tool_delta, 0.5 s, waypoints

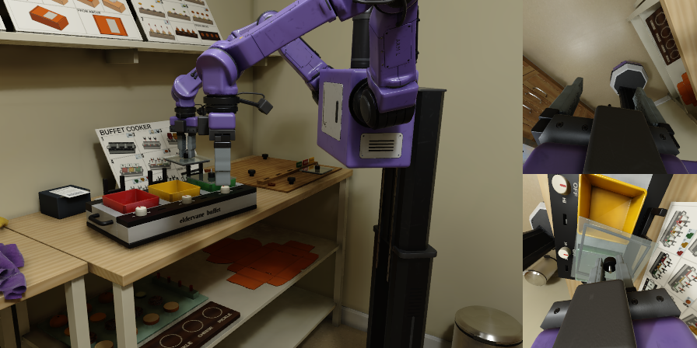R -243 273 1392, 0 100 0, -94 0 34, 23. L -77 202 837, 0 100 0, -11 0 99, 94. Base. Camera 472, 0 24 97, 100 -1 0

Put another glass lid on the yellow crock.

R572509556499501489490 L500500500 B500500500
